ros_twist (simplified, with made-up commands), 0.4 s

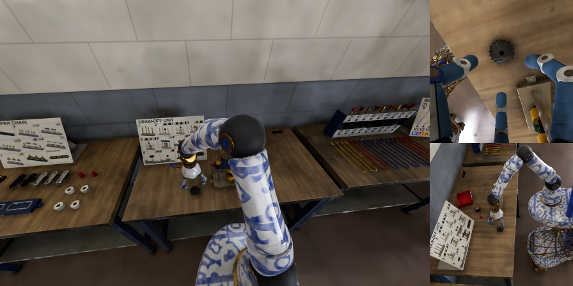R 439 224 962, -1 0 -100, 71 -71 0, 73, tips 0 -44 146, 39 22 146, -38 22 146. Base. Camera 23 145 1622, 73 -6 -68, -8 -100 0

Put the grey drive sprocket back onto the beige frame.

twist: {linear: {x: 0.001, y: 0.001, z: -0.126}, angular: {x: 0.00, y: 0.00, z: 0.00}}
gripper: {position: 0.073}
thumb: {thumb_x: 0.000, thumb_y: 0.000, thumb_z: 0.000}
index: {index_x: 0.000, index_y: 0.000, index_z: 0.000}
middle: {middle_x: 0.000, middle_y: 0.000, middle_z: 0.000}
cmd_vel: {linear: {x: 0.000, y: 0.000}, angular: {z: 0.000}}
